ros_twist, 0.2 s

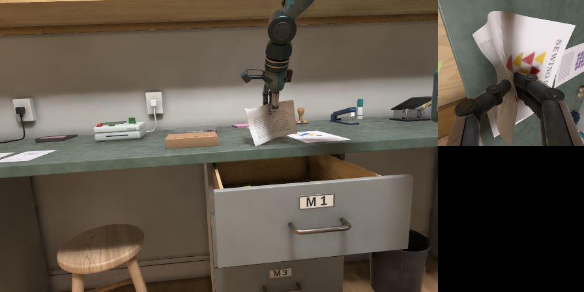R 546 319 290, 51 0 -86, 86 0 51, 0, tips 0 -7 121, 10 6 122, -10 6 123. Camera -228 532 336, 98 -8 -18, -9 -99 -5

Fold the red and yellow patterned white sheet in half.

twist: {linear: {x: 0.141, y: 0.003, z: -0.034}, angular: {x: -0.01, y: -0.21, z: 0.00}}
gripper: {position: 0.000}
thumb: {thumb_x: 0.000, thumb_y: 0.000, thumb_z: 0.000}
index: {index_x: 0.000, index_y: 0.000, index_z: 0.000}
middle: {middle_x: 0.000, middle_y: 0.000, middle_z: 0.000}
